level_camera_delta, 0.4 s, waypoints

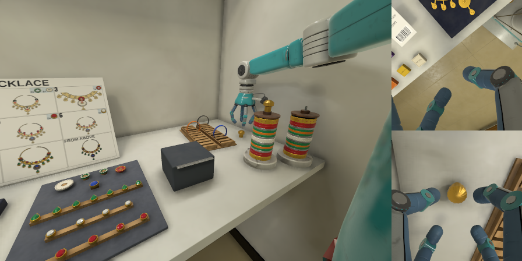R 212 205 658, 0 100 0, -99 0 16, 51, tips 0 -32 123, 32 0 123, 0 32 123, -32 0 123. L -462 -66 -39, 0 100 0, 81 0 59, 23, tips 0 18 123, 96 0 109, 0 -18 123, -96 0 109. Base. Head -46 21. Camera 1082, 0 36 93, 100 0 0

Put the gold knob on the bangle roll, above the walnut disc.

R502545498500500500499t500500500i500500500m500500500r500500500 L500500500500500500501t500500500i500500500m500500500r501500501 B500500500 E500500
